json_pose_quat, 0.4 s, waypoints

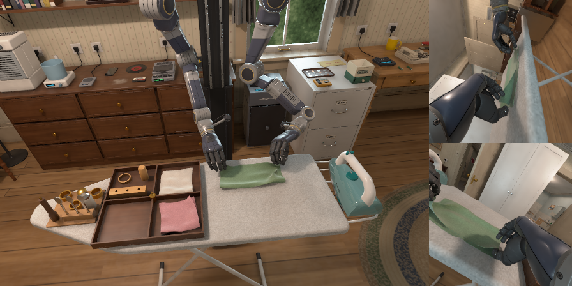R 378 -21 908, 44 21 -87, 88 7 46, 22, tips 15 28 124, 21 66 125, 4 66 125, -13 66 122, -28 68 109. L 386 212 910, 68 -17 -71, -22 88 -42, 23, tips 15 -28 124, 21 -66 125, 4 -66 125, -13 -66 121, -28 -68 109. Base. Camera 1123 -77 1649, -77 3 -64, 8 100 -5
{"right": {"position": [0.378, -0.021, 0.908], "rotation": [0.099, 0.642, 0.724, 0.232], "gripper": 0.022, "thumb": [0.015, 0.028, 0.124], "index": [0.021, 0.066, 0.125], "middle": [0.004, 0.066, 0.125], "ring": [-0.013, 0.066, 0.122], "little": [-0.028, 0.068, 0.109]}, "left": {"position": [0.386, 0.212, 0.910], "rotation": [0.341, -0.184, 0.907, -0.164], "gripper": 0.023, "thumb": [0.015, -0.028, 0.124], "index": [0.021, -0.066, 0.125], "middle": [0.004, -0.066, 0.125], "ring": [-0.013, -0.066, 0.121], "little": [-0.028, -0.068, 0.109]}, "base": [0.000, 0.000, 0.000]}

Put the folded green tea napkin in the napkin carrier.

{"right": {"position": [0.360, -0.033, 0.944], "rotation": [0.061, 0.660, 0.719, 0.208], "index": [0.021, 0.065, 0.125], "ring": [-0.012, 0.066, 0.122]}, "left": {"position": [0.362, 0.227, 0.951], "little": [-0.027, -0.068, 0.110]}}
